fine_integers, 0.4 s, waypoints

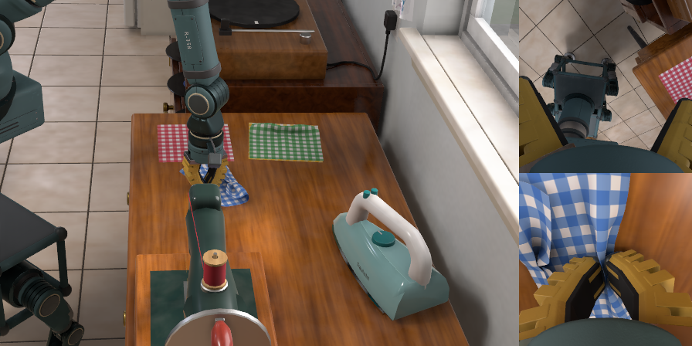R 309 -515 12, 0 -1 -100, -88 47 0, 3. L 530 -84 302, 0 0 -100, 0 -100 0, 87. Camera -801 -1475 978, 68 50 -54, 62 -78 6
30875,-51479,1157,16208,-26893,88,334,52951,-8446,30207,31414,1,2,8696

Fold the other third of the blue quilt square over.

30828,-51418,1732,16216,-26877,-26,601,52966,-8465,30200,31416,0,0,8702
